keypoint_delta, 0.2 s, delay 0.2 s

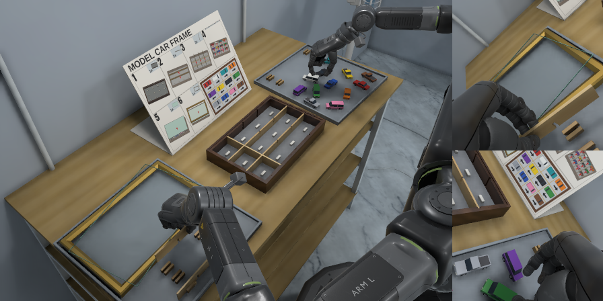R 309 773 1142, 0 100 0, -99 0 10, 15, tips 15 25 124, 16 68 125, 6 44 74, -10 40 66, -22 39 59. L -104 783 528, 0 100 0, 72 0 -69, 1, tips 15 -39 125, 24 -55 125, 7 -54 126, -10 -41 59, -22 -41 54. Base. Camera 868, -1 71 71, 100 1 0

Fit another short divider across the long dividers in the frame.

R500500500504500500495500501t500500500i500500500m500500500r500500499l500500499 L540498568491501499509501500t500495498i500502499m500503499r500500502l500501502 B500500500
